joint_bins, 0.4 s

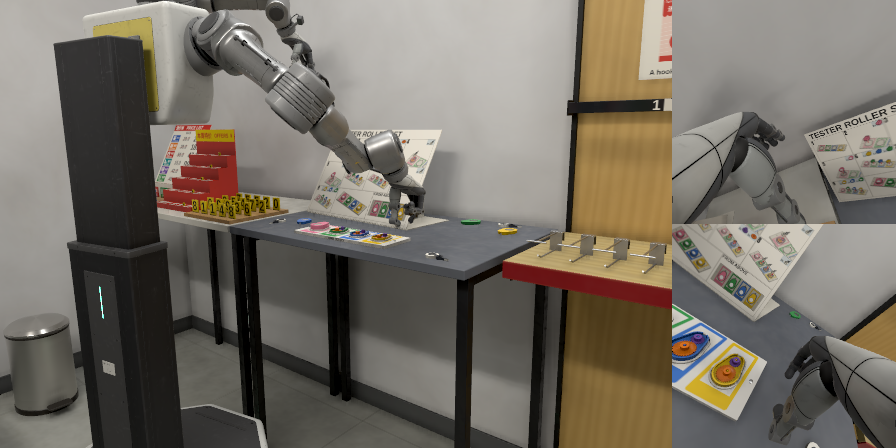R joints -40 59 2 118 29 -36 41, 334 -576 917, 2 5 -100, 97 -24 0, 25, tips 15 22 123, 17 80 124, 7 47 80, -11 43 71. L joints 114 37 -89 78 -95 72 -113, 674 -41 1348, 0 0 -100, -100 0 0, 104, tips 9 10 133, 25 -112 135, 7 -113 135, -11 -113 131. Torso joints 891. Base. Camera -953 -1142 1196, 84 51 -19, 51 -86 -3

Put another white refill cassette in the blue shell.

130 87 154 121 94 79 176 63 128 128 128 128 128 128 128 128 128 128 128 128 128 128 128 128 128 128 128 255 128 128 128 128 128 128 128 128 128 128 128 128 128 128 128 128
